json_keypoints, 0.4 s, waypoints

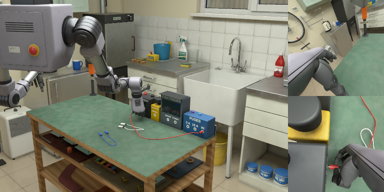R 611 -283 33, 62 25 -74, -64 -39 -66, 1, tips 14 34 108, 22 55 110, 5 45 63, -12 43 56, -28 40 51. L 500 330 188, 11 -13 -99, -83 -56 -2, 96, tips 15 12 123, 26 -105 124, 5 -106 125, -16 -106 122, -40 -102 103. Base. Camera -1112 -762 741, 92 24 -32, 25 -97 0
{"right": {"points": [536.7, -312.9, 122.0, 617.8, -279.3, 39.4, 604.6, -287.4, 25.8], "thumb": [13.8, 34.0, 108.4], "index": [21.5, 54.6, 109.7], "middle": [5.0, 44.6, 62.9], "ring": [-11.8, 42.7, 55.6], "little": [-27.8, 40.3, 50.6]}, "left": {"points": [486.8, 345.2, 306.2, 452.4, 297.0, 186.8, 548.1, 362.4, 189.1], "thumb": [15.0, 12.0, 123.1], "index": [25.9, -105.4, 124.4], "middle": [5.0, -106.2, 125.3], "ring": [-16.1, -106.3, 121.7], "little": [-39.7, -102.0, 103.2]}, "base": [0.0, 0.0, 0.000]}

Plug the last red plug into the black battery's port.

{"right": {"points": [541.7, -315.7, 125.0, 621.7, -283.5, 41.1, 608.5, -290.8, 28.0], "thumb": [18.2, 49.2, 101.3], "index": [20.5, 40.5, 100.6], "middle": [5.0, 44.6, 62.8], "ring": [-11.5, 41.9, 56.3], "little": [-27.4, 39.7, 51.1]}, "left": {"points": [487.2, 344.9, 306.3, 452.7, 296.7, 186.9, 548.5, 362.1, 189.2]}, "base": [0.1, -0.1, 0.000]}
